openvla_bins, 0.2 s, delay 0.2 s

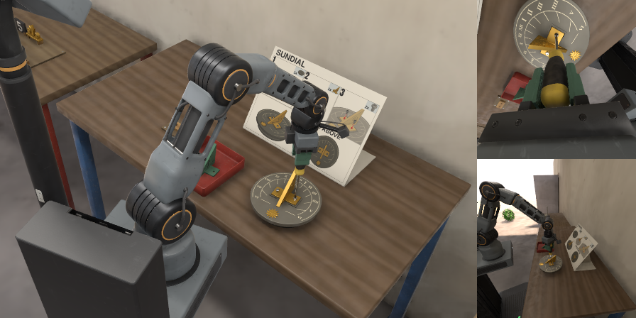R 167 -9 1392, -2 73 68, 10 68 -73, 29. Base. Camera 1982, 3 -74 -67

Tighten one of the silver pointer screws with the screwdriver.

128 128 128 124 193 188 0 128 128 128
